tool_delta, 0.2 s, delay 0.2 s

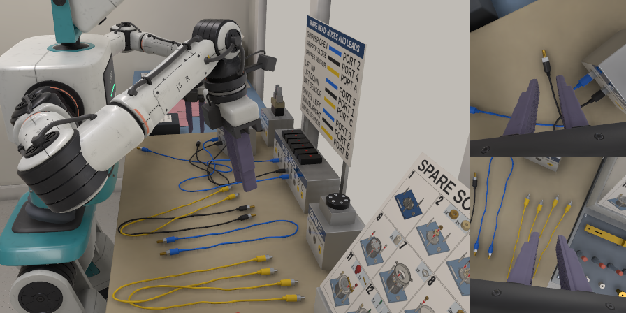R 22 395 730, 19 98 8, 39 0 -92, 27. L -125 582 1432, 1 99 15, 100 1 -10, 27. Base. Camera 1497, 0 43 90, 100 -1 0

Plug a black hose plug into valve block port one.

R500500500 L520498519501500491500 B500500500
